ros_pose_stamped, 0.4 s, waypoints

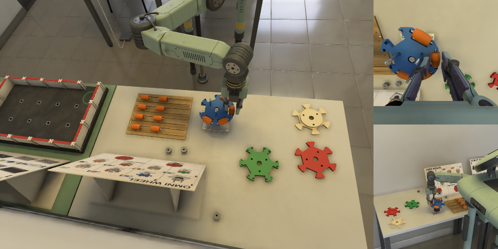R 682 140 99, 0 0 -100, -1 100 0, 27. Base. Camera 1153 135 838, -45 -18 -88, -17 98 -12
pose: {position: {x: 0.6818, y: 0.1402, z: 0.0993}, orientation: {x: -0.003, y: 1.000, z: -0.001, w: 0.002}}
gripper: {position: 0.0274}
base: {forward: 0.0000, left: 0.0000, turn_left: 0.000}

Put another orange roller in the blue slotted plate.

pose: {position: {x: 0.6776, y: 0.1202, z: 0.1722}, orientation: {x: 0.083, y: 0.997, z: -0.001, w: 0.002}}
gripper: {position: 0.0354}
